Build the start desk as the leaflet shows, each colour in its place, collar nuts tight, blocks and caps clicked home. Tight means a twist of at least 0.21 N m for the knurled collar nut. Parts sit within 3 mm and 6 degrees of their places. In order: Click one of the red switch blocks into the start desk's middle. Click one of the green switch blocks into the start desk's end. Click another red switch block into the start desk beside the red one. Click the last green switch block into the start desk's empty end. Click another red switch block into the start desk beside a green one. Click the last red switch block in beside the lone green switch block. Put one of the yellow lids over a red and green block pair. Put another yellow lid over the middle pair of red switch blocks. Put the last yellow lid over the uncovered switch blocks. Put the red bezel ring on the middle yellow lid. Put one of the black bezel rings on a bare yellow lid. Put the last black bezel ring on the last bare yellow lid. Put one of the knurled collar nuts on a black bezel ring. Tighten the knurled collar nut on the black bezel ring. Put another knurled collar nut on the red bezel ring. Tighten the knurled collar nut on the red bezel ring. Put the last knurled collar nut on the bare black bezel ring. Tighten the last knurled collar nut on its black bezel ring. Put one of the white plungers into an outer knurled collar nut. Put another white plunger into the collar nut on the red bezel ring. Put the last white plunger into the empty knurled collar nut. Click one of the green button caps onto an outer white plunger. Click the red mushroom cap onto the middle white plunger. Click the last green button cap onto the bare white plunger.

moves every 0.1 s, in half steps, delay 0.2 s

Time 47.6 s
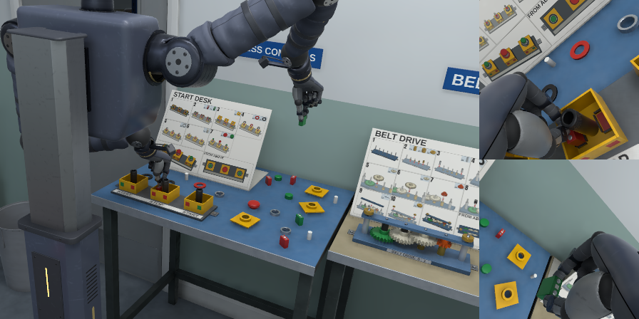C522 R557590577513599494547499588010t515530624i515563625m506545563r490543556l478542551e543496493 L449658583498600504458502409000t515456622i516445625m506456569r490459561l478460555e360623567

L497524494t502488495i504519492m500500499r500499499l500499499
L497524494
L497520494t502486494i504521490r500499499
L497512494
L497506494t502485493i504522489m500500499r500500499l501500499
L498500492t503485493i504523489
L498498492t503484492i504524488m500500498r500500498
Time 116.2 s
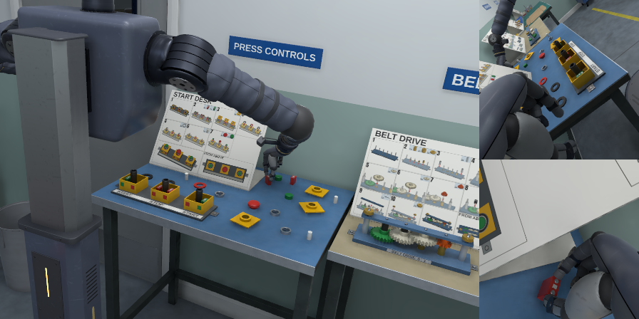C522 R542663624500600501466499594009t515530624i516564625m507544569r491540561l480539555e545582531 L369629632523596486417526549019t515477625i515430625m506457574r490459566l478461559e306568588

R527466471500498500500
R529468459500496500500m500500497r499501498l500501498
R520472449500490500500
R502474445500480500500e521476457
R486480445499472502500m500501499r500501499l500501499
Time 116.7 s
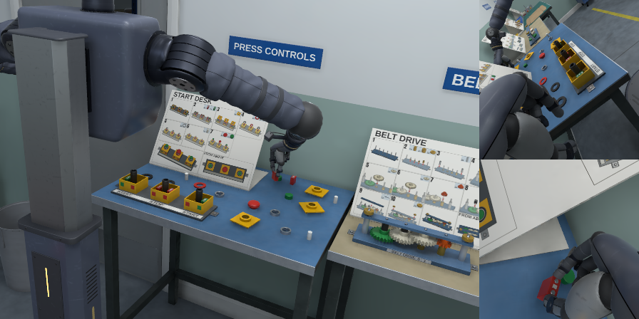C522 R548655618500600501465499594009t515530624i516564625m507544565r490540558l479540552e549578524 L369629632523596486417526549019t515477625i515430625m506457574r490459566l478461559e306568588

R479482446499468502500
R474486443500466500500
R472486438500466500500r500502499l500501500
R472486438499464502500
R473486440497464501500
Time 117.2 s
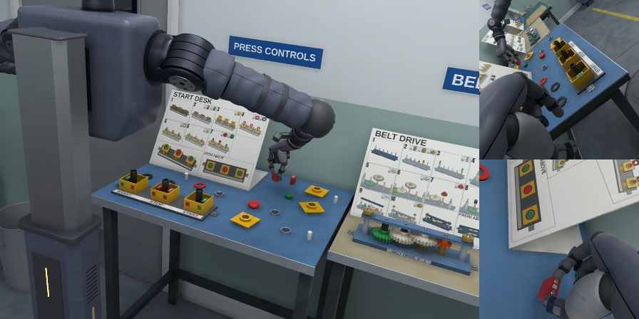C522 R545650603500600501442499582010t515530624i516564625m507545563r490542556l478541551e554573512 L369629632523596486417526549019t515477625i515430625m506457574r490459566l478461559e306567588

R471486448497466501500
R468490458499466502500
R464492470499464502500
R461494479500464500500e502496510
R459496487500466500500
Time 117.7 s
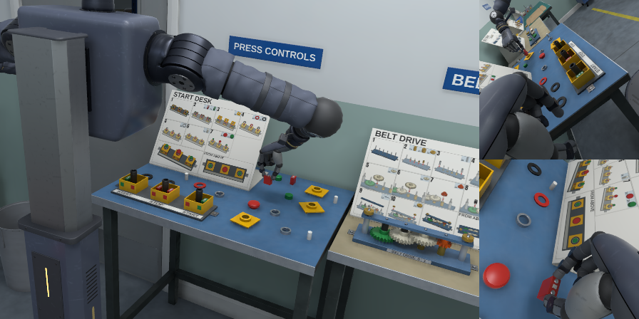C522 R537646588500600501419499558010t515530624i516564625m507545563r490543556l478542551e555570503 L369629632523596486417526549019t515477625i515430625m506457574r490459566l478461559e306567588

R460494490500466500500
R459494492499464502500
R459494492499464502500
R460494490498466499500
R460492490498466499500
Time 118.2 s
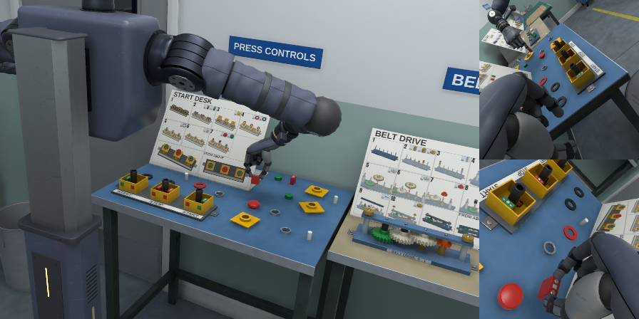C522 R526644584499600501404499527010t515530624i516564625m507545563r490543556l478542551e555570507 L369629632523596486417526549019t515477625i515430625m506457574r490459566l478461559e306567588

R457492491500466500500
R457494491500466500500
R458496489500464500500
R458496489500464500500
R460496490499466502500t504527490
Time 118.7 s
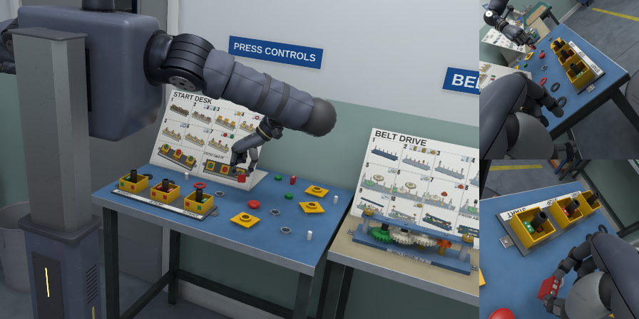C522 R514643581500600500400500495010t515530624i516564625m507545563r490543556l478542551e554572513 L369629632523596486417526549019t515477625i515430625m506457574r490459566l478461559e306567588

R459494492499466502500e492504532
R459494492500466500500
R459494492498464499500
R457494491498464499500
R457494491500466500500
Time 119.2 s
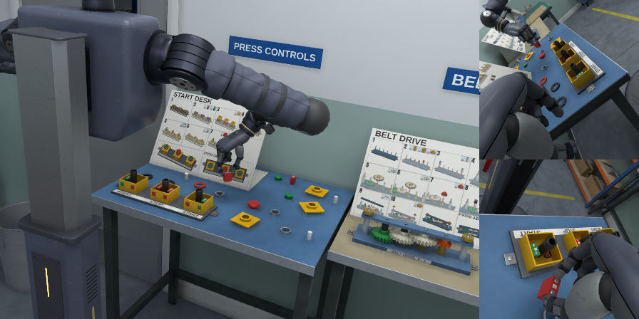C522 R503641579499600500408500462010t516530624i516564625m507545563r490543556l478542551e551574521 L369629632523596486417526549019t515477625i515430625m506457574r490459566l478461559e306567588

R458494489500466500500
R461496488500466500500
R459498487499466502500
R458498485499466502500
R458500485499466502500
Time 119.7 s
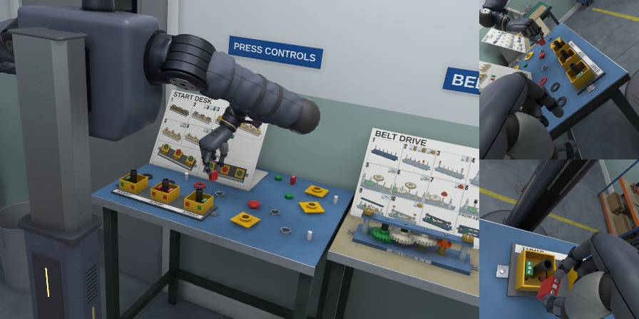C522 R491640576500600500426500433010t516530624i516564625m507545563r490543556l478542551e547577530 L369629632523596486417526549019t515477625i515430625m506457574r490459566l478461559e306567588

R459502483499466502500
R463508485499468502500e479506534
R471516487499474502500
R482526491500482500500
R490538493500490500500
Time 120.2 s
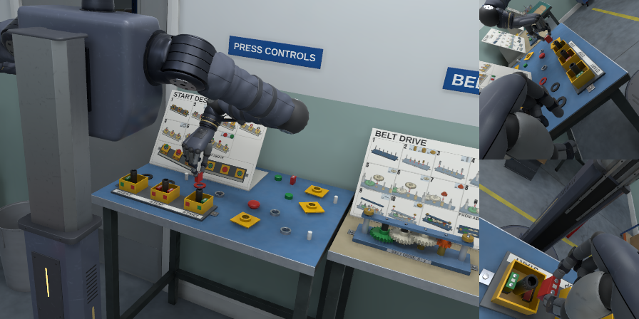C522 R480641572498600499451498413010t516530624i516564625m507545563r490543556l478542551e542580539 L369629632523596486417526549019t515477625i515430625m506457574r490459566l478461559e306567588

R498540495
R502532496
R502520496
hold
R500502500
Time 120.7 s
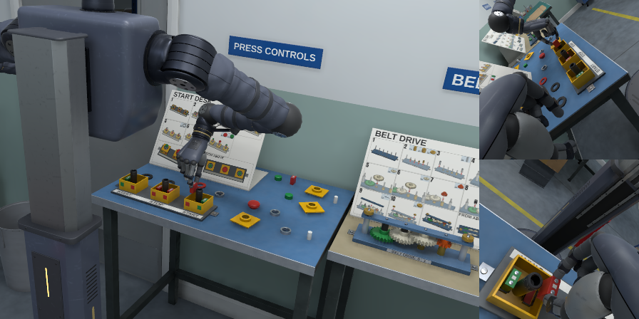C522 R478650570498600498459498409010t516530624i516564625m507545563r490543556l478542551e538584541 L369629632523596486417526549019t515477625i515430625m506457574r490459566l478461559e306567588

hold
hold
R500504500498500499500
R498510499
R498516499498502499500t505527490
R501520498498502499500
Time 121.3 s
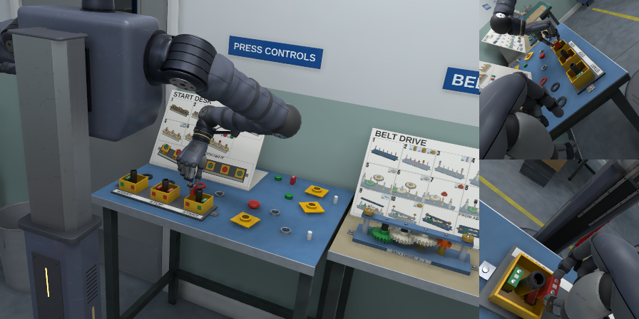C522 R478651570498600498459498409010t516530624i516564625m507545563r490543556l478542551e538585541 L369629632523596486417526549019t515477625i515430625m506457574r490459566l478461559e306567588

R501520498
R500520500
R499518502
R500512500
R500506500
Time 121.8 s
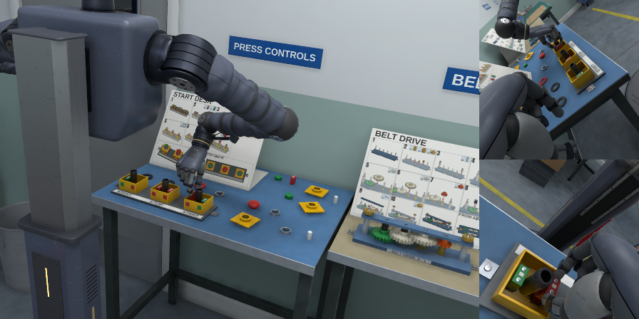C522 R478656570499600497458497409010t518530624i516564625m507545563r490543556l478542551e536587541 L369629632523596486417526549019t515477625i515430625m506457574r490459566l478461559e306567588

hold
Rt501526490
hold
hold
R500502500497500501500
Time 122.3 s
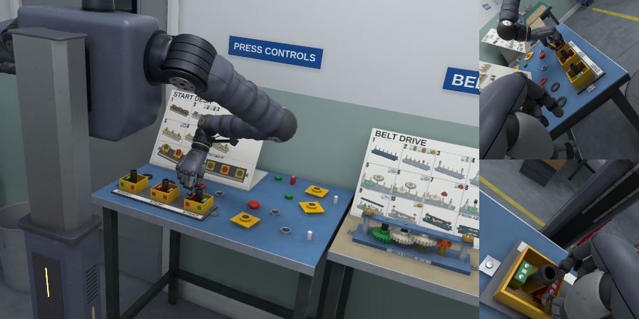C522 R478658570499600497458497409010t518530624i516564625m507545563r490543556l478542551e536588541 L369629632523596486417526549019t515477625i515430625m506457574r490459566l478461559e306567588

hold
R500502500
R501504498
R501506498
hold
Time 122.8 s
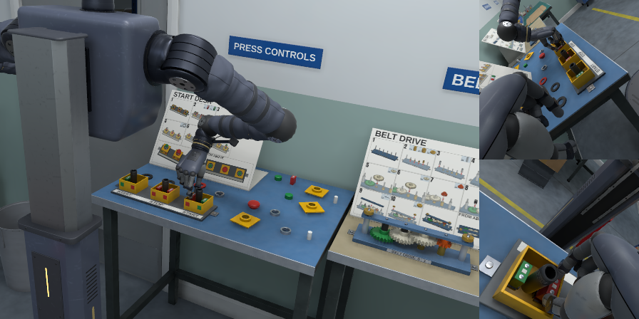C522 R478658570499600496458496409010t517530624i516564625m507545563r490543556l478542551e535588541 L369629632523596486417526549019t515477625i515430625m506457574r490459566l478461559e306567588

R502504501
R502508501
R500506500
hold
hold
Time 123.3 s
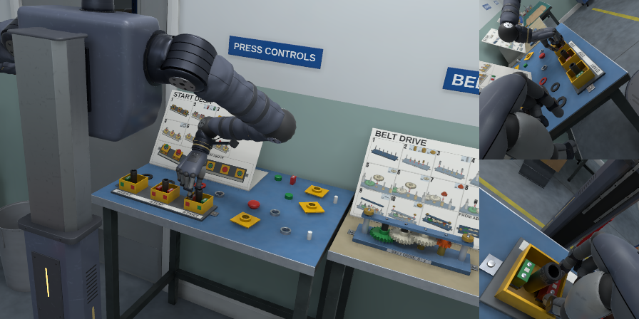C522 R478660570499600496458496409010t516530624i516564625m507545563r490543556l478542551e535589541 L369629632523596486417526549019t515477625i515430625m506457574r490459566l478461559e306567588

R500502500t504530487i504471487
R500506500t504533485i505468485
R501508498
R501512498
R500514500
R498516499
hold
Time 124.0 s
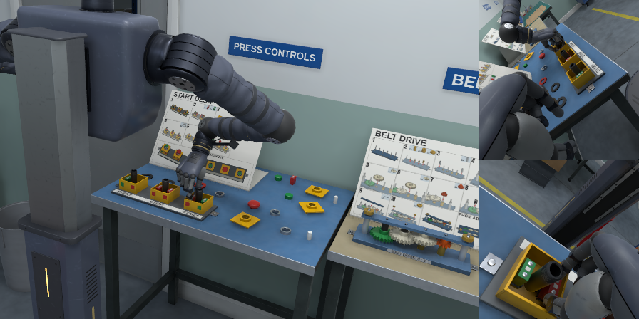C522 R478661570499600496458496409009t516531624i515565625m507545563r490543556l478542551e535589541 L369629632523596486417526549019t515477625i515430625m506457574r490459566l478461559e306567588

hold
R498512499t502527490i504474490m500501499
R498508499t501519494i503481494
R498506499t501515496i503486496
R498504499t501511497i502489497
Rt501509498i501491498
Rt500508498i500493498
Rt500507499i500494499
Rt500506499i500495499m500499501r500500501
Ri501496499m500499502r500499501l501499501
Rt501505499m500499503r500499502l501499502
hold
R498500499t500504499i500496499m500500502r500499502
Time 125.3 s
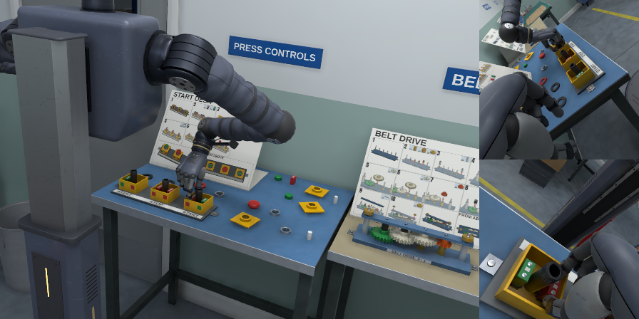C522 R478660570499600496458496409012t515529624i515565625m507545563r490543556l478542551e535589541 L369629632523596486417526549019t515477625i515430625m506457574r490459566l478461559e306567588

R499496497m500500502l500500501
R499494497i500497500
R498494499r500500501l500499501
R498494499m500500501
hold
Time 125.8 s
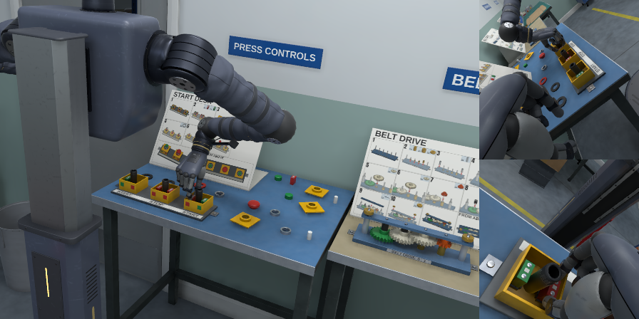C522 R478660569499600496458496409012t515527624i515565625m507544566r490541559l478541553e535589541 L370629632523596486417526549019t515477625i515430625m506457574r490459566l478461559e306567588

hold
Ri500498499l500500501
R500496500t500504499
R498488499503504499500t500501500i500499500l501500500
R498480499503508499500t500499500i500501500l500500499
R500472500503512499500t500497500i500503500
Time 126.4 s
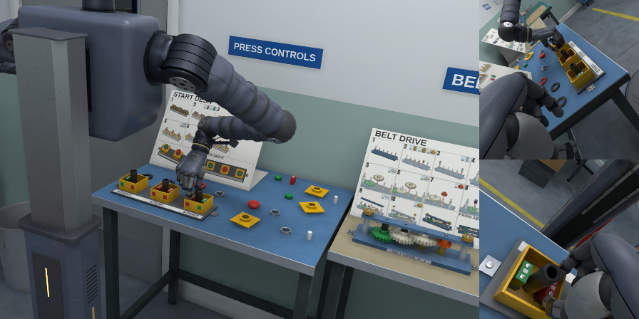C522 R477659570499600496458496409012t515528624i515565625m507544567r490541560l478540555e535589541 L369629632523596486417526549019t515477625i515430625m506457574r490459566l478461559e306567588

R504464502504516497500t500489500i500511500m500500502r500500502l500500502
R507462504504520497500i500511500m500499505r500499504l501499504
R512462507503526499500r500499505
R519464508500532500500m499500504r500499503l500499502e529476475
R525468509500536500500r500500502l500500502
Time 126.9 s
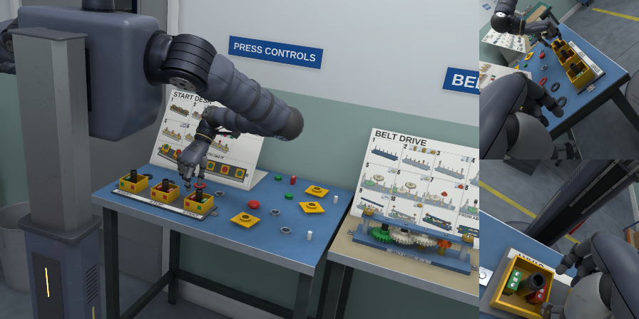C522 R478650570500600499444500417026t515518624i515575625m507543571r490541563l479539557e539585538 L369629632523596486417526549019t515477625i515430625m506457574r490459566l478461559e306567588

R531474510500538500500
R536478508499538502500m500500501
R542486506500538500500
R548494507500538500500
R552500509500538500500
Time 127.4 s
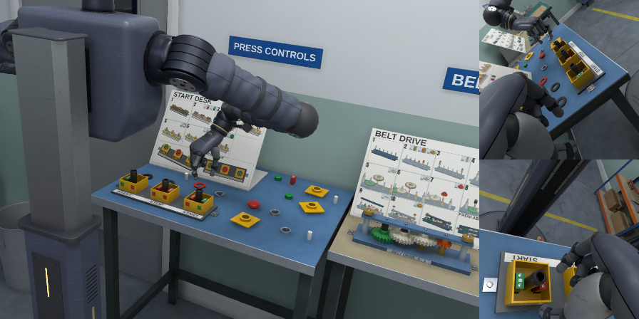C522 R487642573500600499419499441028t515517624i515577625m506543574r490541565l479539559e547580529 L369629632523596486417526549019t515477625i515430625m506457574r490459566l478461559e306568588

R552502509500538500500
R553500508500538500500
R554498506500538500500
R554500506502538501500
R551502507500538500500
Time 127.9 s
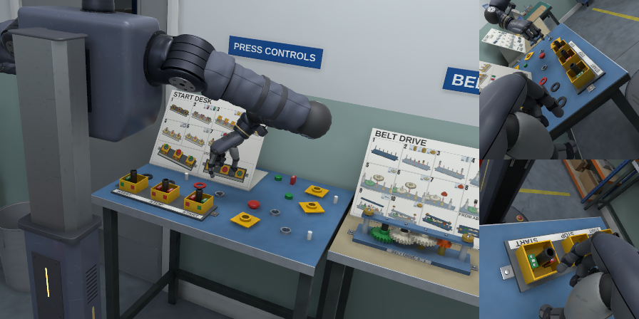C522 R501642575499600499403499474028t515517624i515577625m506543574r490541566l479539559e552575516 L369629632523596486417526549019t515477625i515430625m506457574r490459566l478461559e306568588

R553502508501536498500
R553502508501536498500e510476469
R552498509500538500500
R552498509500538500500
R551500507500538500500
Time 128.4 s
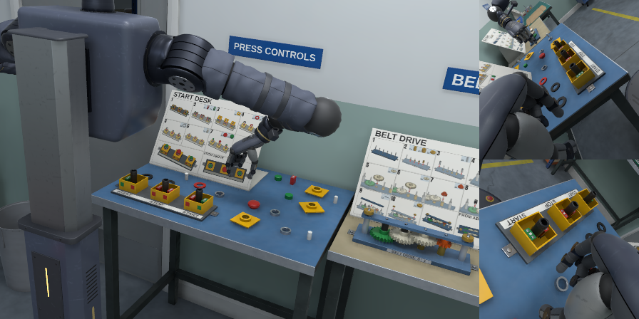C522 R515642577500600500400500510028t515517624i515577625m506543574r490541566l479539559e555570506 L369629632523596486417526549019t515477625i515430625m506457574r490459566l478461559e306567588

R552500509500538500500
R548502512500538500500
R543504518501536498500
R540504523501538498500
R538504527502538501500
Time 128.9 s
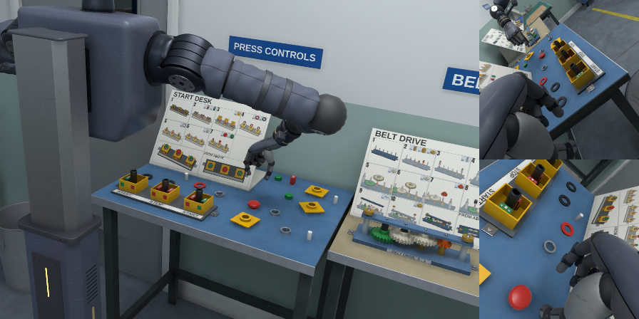C522 R529642580499600499411500545028t515517624i515577625m506543574r490541566l479539559e556566500 L369629632523596486417526549019t515477625i515430625m506457574r490459566l478461559e306567588

R538506527502538501500
R537508529500538500500
R537506529501538498500
R536504530501538498500
R537506529500538500500
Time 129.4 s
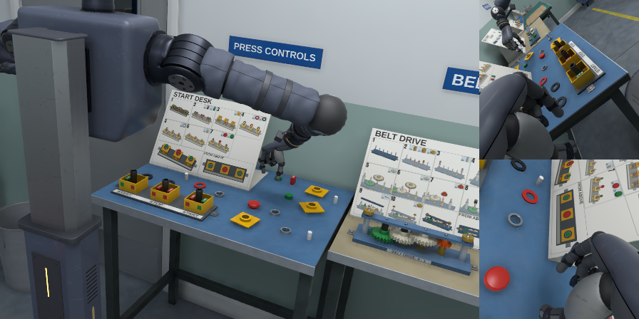C522 R539644588499600500433499574028t515517624i515577625m506543574r490541566l479539559e556566499 L370629632523596486417526549019t515477625i515430625m506457574r490459566l478461559e306567588

R535506528500538500500
R535506528501538498500
R534506529501536498500e500496516
R535506532500536500500
R536506530500538500500
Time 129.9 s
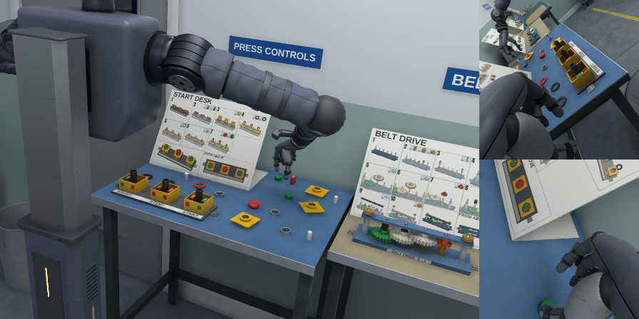C522 R549645596500600500464499593028t515517624i515577625m506543574r490541566l479539559e556567501 L369629632523596486417526549019t515477625i515430625m506457574r490459566l478461559e306567588

R535506532501538498500
R533506536501538498500
R529512543500540500500
R524518553500538500500
R521524563500538500500
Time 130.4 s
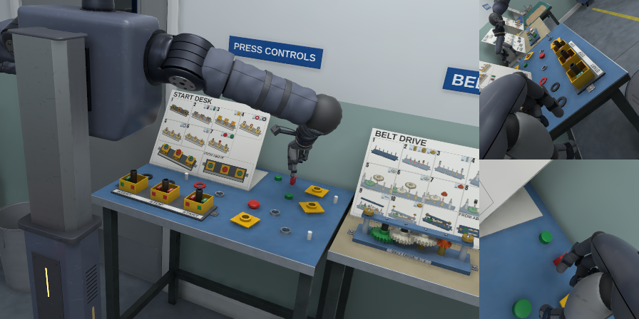C522 R559647605500600500499500600028t515517624i515577625m506543574r490541566l479539559e555568507 L369629632523596486417526549019t515477625i515430625m506457574r490459566l478461559e306567588

R516526568501538498500
R513526566499538497500
R511524560499536497500
R509520550501528498500
R508516536500520500500
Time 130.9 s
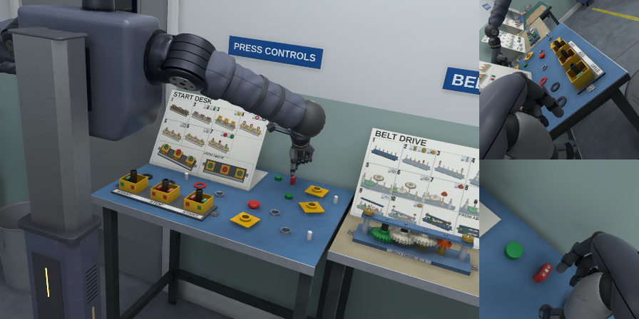C522 R564654622500600500534500594028t515517624i515577625m506543574r490541566l479539559e550577523 L369629632523596486417526549019t515477625i515430625m506457574r490459566l478461559e306567588

R506508519
R502502505501504498500
hold
hold
R499508502
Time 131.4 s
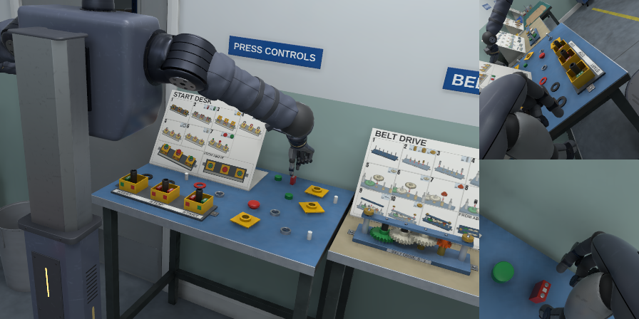C522 R565657629500600500546499589028t515517624i515577625m506543574r490541566l479539559e545581533 L369629632523596486417526549019t515477625i515430625m506457574r490459566l478461559e306567588

R501518503500498500500
R501524503
R501524503500498500500
R500520500
R500514500
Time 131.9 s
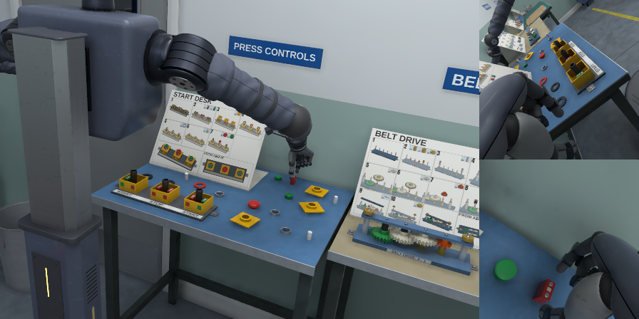C522 R565661630500600501545499589028t515517624i515577625m506543574r490541566l479539559e543582534 L369629632523596486417526549019t515477625i515430625m506457574r490459566l478461559e306567588

R500508500
Re504496502
hold
hold
Rt500504500i500497500
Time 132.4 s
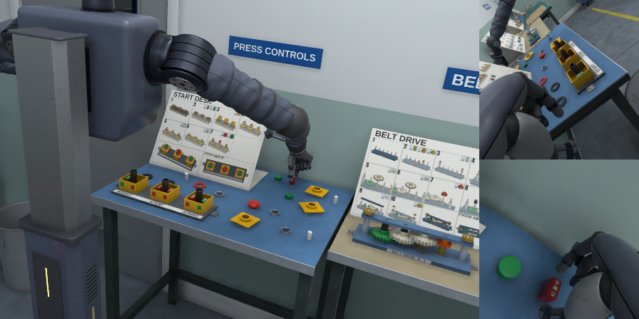C522 R565664630500600501545499589028t515517624i515577625m506543574r490541566l479539559e542583535 L369629632523596486417526549019t515477625i515430625m506457574r490459566l478461559e306567588

Rt500505500i500496500
Ri500496500
Rt500504500i500496500
Rt500503500i500496500
Rt500503500i500496500
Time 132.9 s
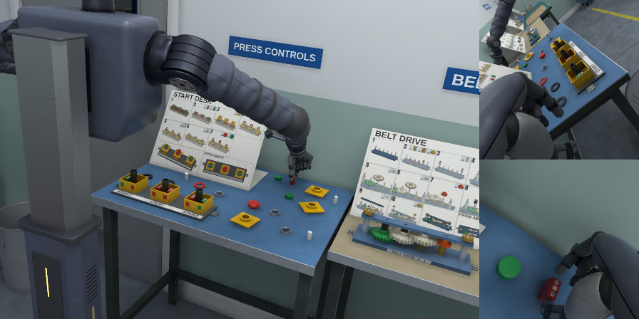C522 R565663630500600501545499589022t516521624i515573625m506543574r490541566l479539559e542583535 L369629632523596486417526549019t515477625i515430625m506457574r490459566l478461559e306567588

Rt499504500i499496500
Ri499496500
Rt500504500i500496500
Rt500504500i500495500
Rt500504500i500495500
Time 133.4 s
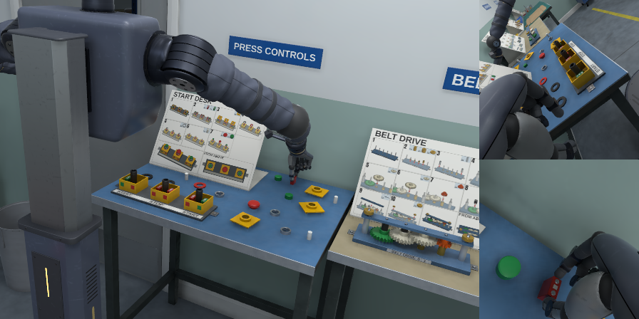C522 R565663630500600501545499589014t515526624i515568625m506543574r490541566l479539559e542583535 L369629632523596486417526549019t515477625i515430625m506457574r490459566l478461559e306567588

Rt501505499i501495499
Rt501515495i502486495m500500498r500500498l500500498
Rt502525491i504476491m500500497r500500497
Rt503527489i505474489m500500497l501500497
Rt503527490i505474490m500500497r500500497
